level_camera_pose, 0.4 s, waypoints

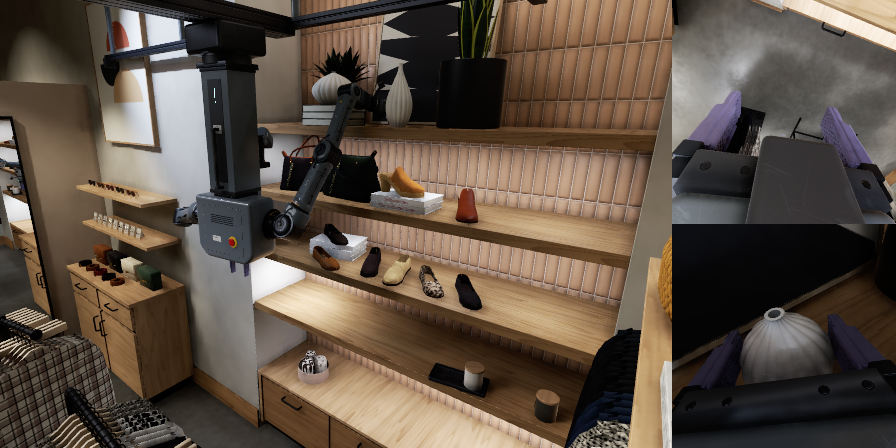R 290 -4 1887, 90 25 37, 38 0 -93, 94. L -549 879 2112, 0 100 0, 85 0 -53, 94. Base. Camera 1131, 0 27 96, 100 0 0
R572499722590525537538500407094 L363720778500600500585500447094 B500500500

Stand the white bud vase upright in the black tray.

R572503722589526536538501407094
